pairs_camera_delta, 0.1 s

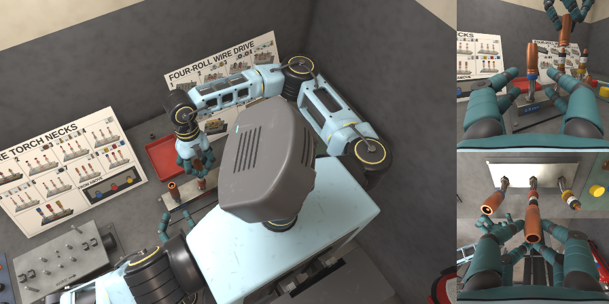R -80 46 944, 15 68 72, 87 -44 23, 21, tips 19 -18 130, 19 18 131, -19 5 130, -19 -5 130. L -153 192 1001, -11 -95 30, 99 -11 4, 42, tips 19 29 131, 19 -30 132, -19 -29 131, -19 29 131. Base. Camera 1079, -2 -50 -86

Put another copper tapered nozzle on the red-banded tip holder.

R: position x=+1 y=+1 z=+2 grip=-15 thumb thumb_x=+0 thumb_y=+12 thumb_z=-4 index index_x=+0 index_y=-20 index_z=-8 middle middle_x=+0 middle_y=-17 middle_z=-9 ring ring_x=+0 ring_y=+17 ring_z=-9 | L: position x=+0 y=+0 z=+0 grip=-1 thumb thumb_x=+0 thumb_y=+0 thumb_z=+0 index index_x=+0 index_y=+0 index_z=+0 middle middle_x=+0 middle_y=+0 middle_z=+0 ring ring_x=+0 ring_y=+0 ring_z=+0 | base forward=+0 left=+0 turn_left=+0.0
